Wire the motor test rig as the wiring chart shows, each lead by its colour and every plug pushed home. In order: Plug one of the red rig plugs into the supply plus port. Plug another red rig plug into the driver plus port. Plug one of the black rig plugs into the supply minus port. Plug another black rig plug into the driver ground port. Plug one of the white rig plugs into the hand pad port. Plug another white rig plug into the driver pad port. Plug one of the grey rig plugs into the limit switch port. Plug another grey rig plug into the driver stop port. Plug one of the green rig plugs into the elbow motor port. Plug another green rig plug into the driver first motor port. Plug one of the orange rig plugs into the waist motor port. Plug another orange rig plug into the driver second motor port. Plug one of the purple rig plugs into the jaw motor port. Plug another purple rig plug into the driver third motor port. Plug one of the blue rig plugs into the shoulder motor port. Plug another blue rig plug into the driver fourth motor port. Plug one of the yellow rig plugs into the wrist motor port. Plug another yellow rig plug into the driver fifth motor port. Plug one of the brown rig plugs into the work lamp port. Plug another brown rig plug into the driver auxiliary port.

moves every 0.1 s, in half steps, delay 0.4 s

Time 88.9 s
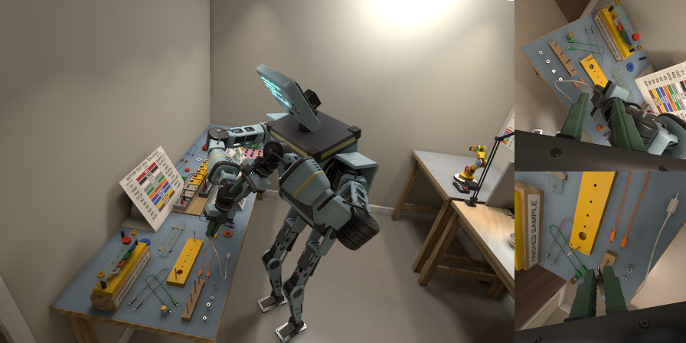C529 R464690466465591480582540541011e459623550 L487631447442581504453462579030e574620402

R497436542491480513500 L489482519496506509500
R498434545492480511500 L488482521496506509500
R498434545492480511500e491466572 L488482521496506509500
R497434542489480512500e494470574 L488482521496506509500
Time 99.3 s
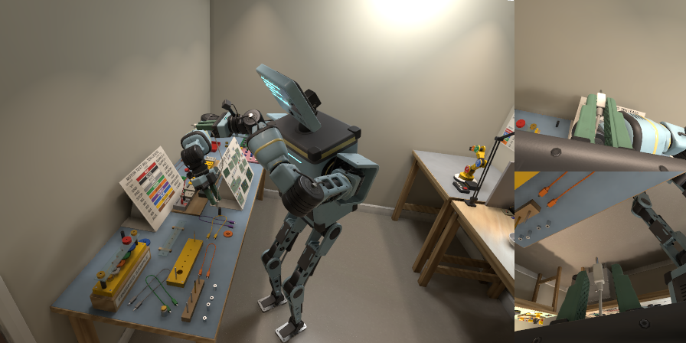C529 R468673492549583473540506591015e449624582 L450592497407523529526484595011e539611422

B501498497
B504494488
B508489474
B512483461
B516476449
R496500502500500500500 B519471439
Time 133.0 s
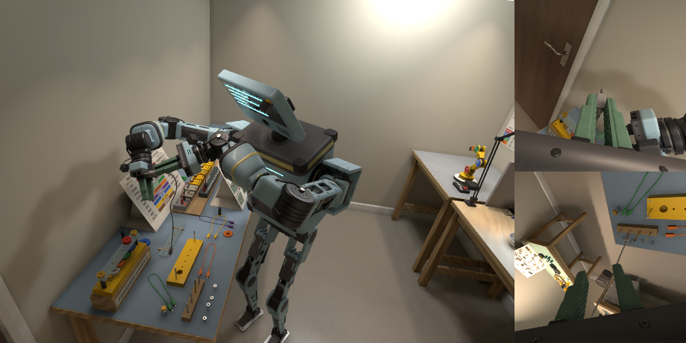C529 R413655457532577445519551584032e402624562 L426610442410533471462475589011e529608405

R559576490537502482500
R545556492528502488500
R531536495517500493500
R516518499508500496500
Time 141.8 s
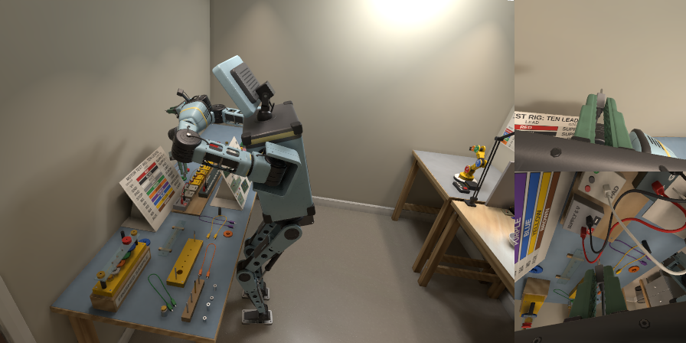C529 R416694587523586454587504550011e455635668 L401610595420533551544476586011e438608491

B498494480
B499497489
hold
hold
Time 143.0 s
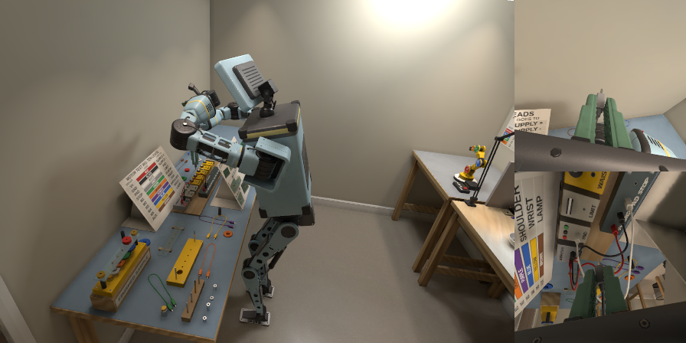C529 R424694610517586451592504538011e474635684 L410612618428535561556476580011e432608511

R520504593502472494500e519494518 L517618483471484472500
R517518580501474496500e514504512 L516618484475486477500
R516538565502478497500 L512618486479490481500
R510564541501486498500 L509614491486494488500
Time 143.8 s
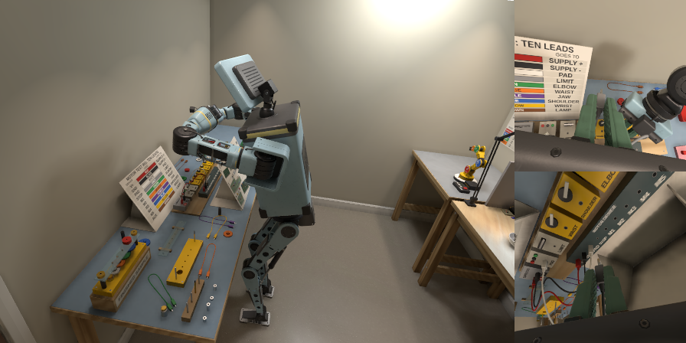C529 R431702639534585459577500564011e481638690 L416656613436570533536489593011e431621520

R527534455 L518528471
R529524452 L519518469
R528520454 L518514471
R523514465 L513510478
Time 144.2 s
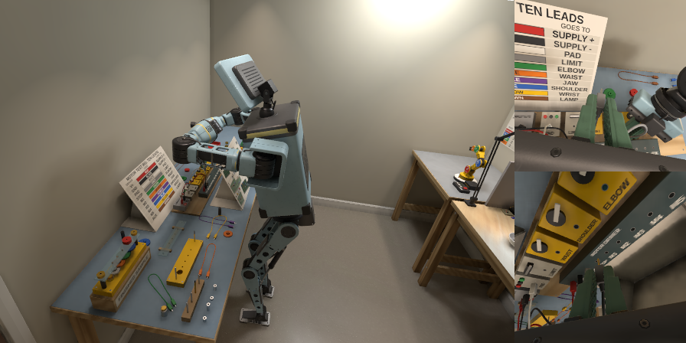C529 R434718635535585460576499565011e480645687 L418672610437571532536490593011e430629518

R515508479 L509506487500500500500
R507504490 L505502493
hold
hold
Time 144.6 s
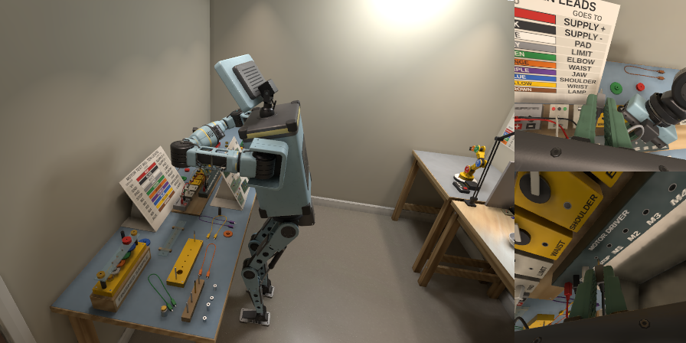C529 R439723626535585460576499565011e480648687 L422675604437571532536490593011e430631514

hold
R500502497
R499506494
R499510494
R501512496
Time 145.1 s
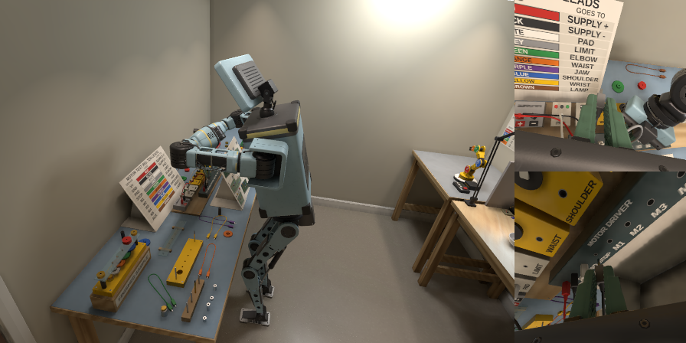C529 R440723625535585460576499565011e480648687 L422676603437571532536490593011e430631513

R500514497499500502500
R500514497
R500510500
R501510498
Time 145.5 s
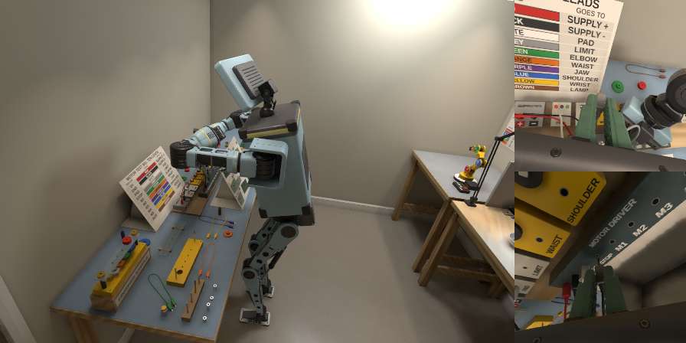C529 R440725624535585460576499565011e480650686 L422676603437571532536490593011e430631513

R501510498
hold
hold
R501508498
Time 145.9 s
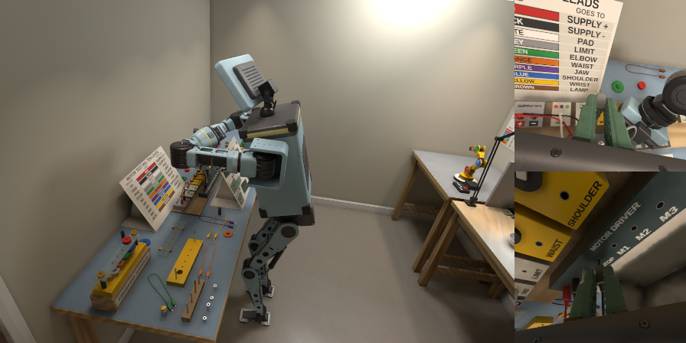C529 R440727624534585460576500565011e480651686 L422676603437571532536490593011e430631513

R501512498
R502518497e495502494
R502522497
R502524497
R502524497
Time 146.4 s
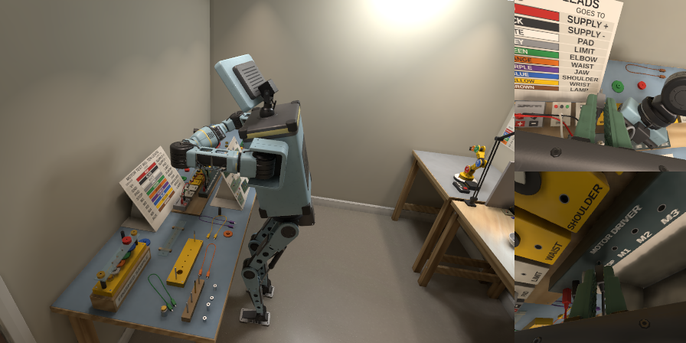C529 R440728624534585460576500565011e480651685 L422676603437571532536490593011e430631513

hold
hold
R501508498
R500500500500500500510
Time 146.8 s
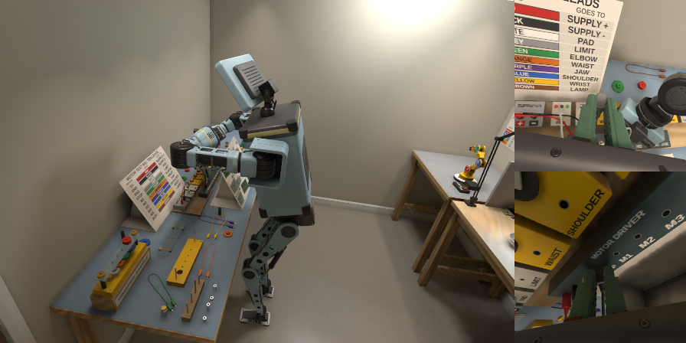C529 R440730624535585459576500565011e479651685 L423676603437571532536490593011e430631513

R500498500
hold
hold
R500498500
R497492505
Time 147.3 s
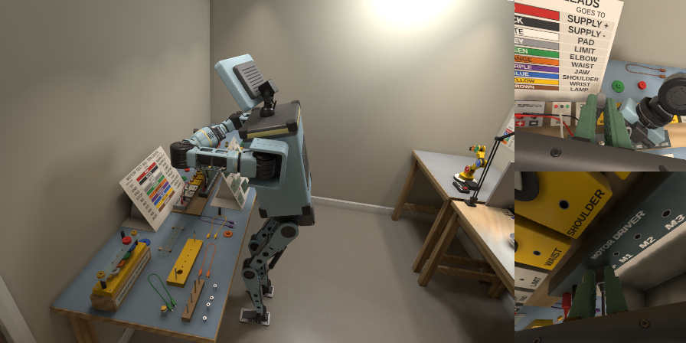C529 R440730624535584459576500565021e479652685 L422676603437571532536490593011e430631513

R491482509
R485464518 L497504500500498497500
R478450524 L496506499502496494500
R470432535 L490510500502490487500
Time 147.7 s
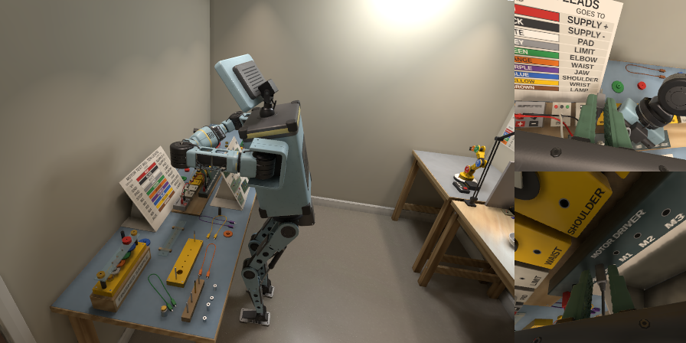C529 R440729624535585459576500565021e479651685 L422675603437571532536490593011e430631513

R466422542e498458510 L483516503501484478500
R468422549501500498500 L477522505501480471500
R479430554 L470528504501474464500
R493446561501502496500 L469528503502470460500
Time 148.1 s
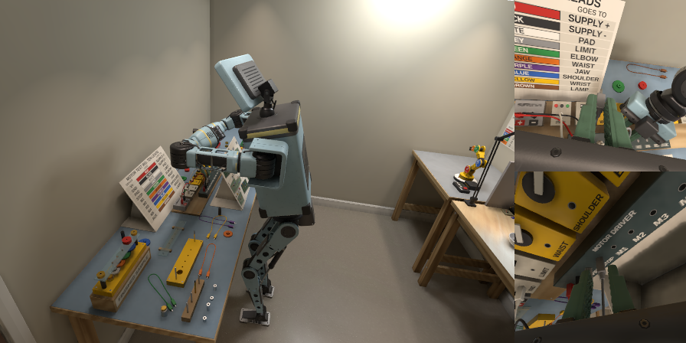C529 R436720628535585459576500565021e480646687 L421676603438572531533488594011e430632513

R512466567499504494500 L468530504502468455500
R525484569499504492500 L468532507502468455500
R532490569499504492500e533490526 L467530506502466455500
R534494570499504492500e534488524 L468530507502466455500
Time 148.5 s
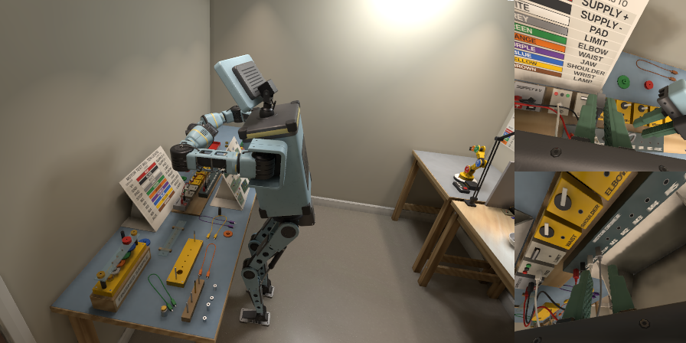C529 R430704639535585460576500565021e481639690 L416681604453585522513482598011e430637516

R532494569499504492500 L469530505502466455500
R531496564499504492500 L473536503502466455500
R526496553499504494500 L481546499502466455500
R518496537 L493558495503468458500
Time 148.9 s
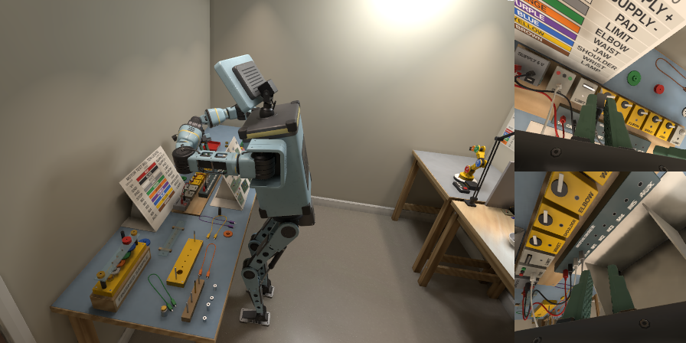C529 R436700654538582458578496562021e488637695 L409688605480597514482482597011e432642522

R511498522500500497500 L506570492502470462500
R506500509 L513578492502476470500
L517580493502484477500
R500500500 L524572500499492487500
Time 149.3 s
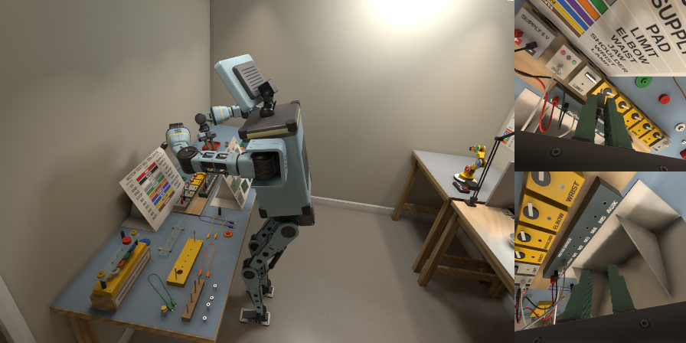C529 R442699667540580455580493560021e494637699 L404697605510598515454492588011e436647530

L533558509e510528500
L541540514500498500500e505524489
L543526516
L535516513
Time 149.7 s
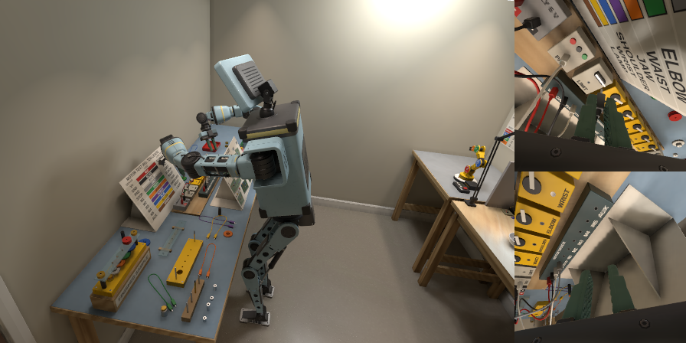C529 R443699668541579455579492560021e494637699 L408713604528594519440502580011e439656533

L524510507
L512504504
hold
hold
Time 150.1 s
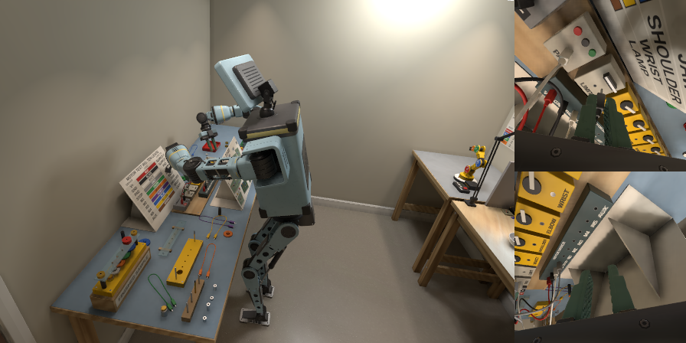C529 R443699669541579455579492560021e494637699 L416721607529594519439503579011e440661531

hold
L500504497
L497506493
L499510492500500497500
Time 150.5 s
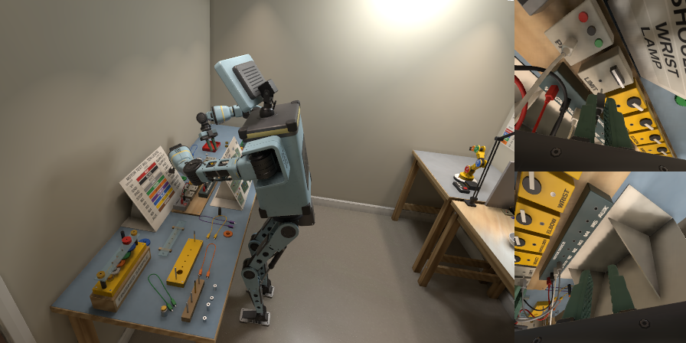C529 R443699669541579455579492560021e494637699 L418722608529594519439503579011e441661531

L497512493
L498516496
L500514497
L500512500
L500508500
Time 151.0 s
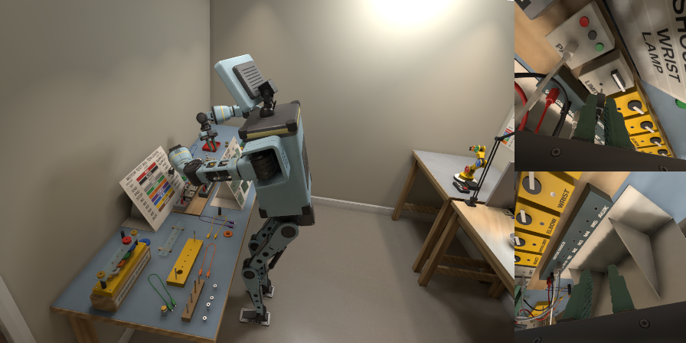C529 R443699668541579455579492560021e494637699 L418724606530594519439504579011e441662530

L500506500500500500500
hold
hold
L500508500
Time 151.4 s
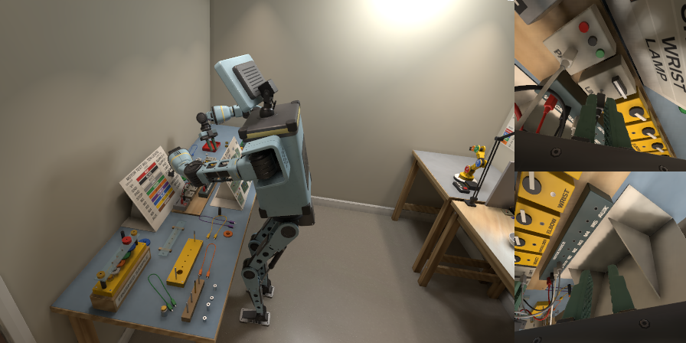C529 R443699669541579455579492560021e494637699 L418726606530594519439504579011e441663531

L500512500
L500520500500500500500
L500522500
L501524498
L501524498
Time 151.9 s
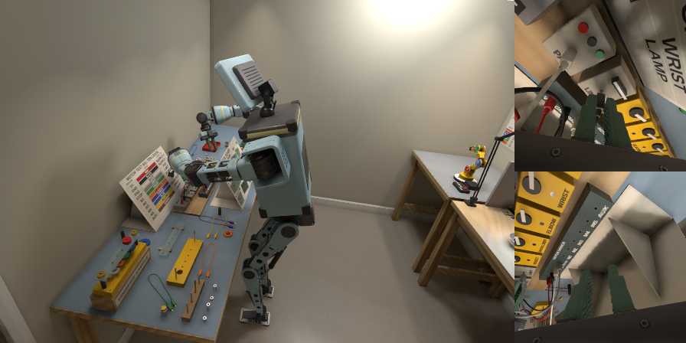C529 R443699668541579455579492560021e494637699 L418727606530593519439504579011e442663531

L501518498
hold
hold
L500508500
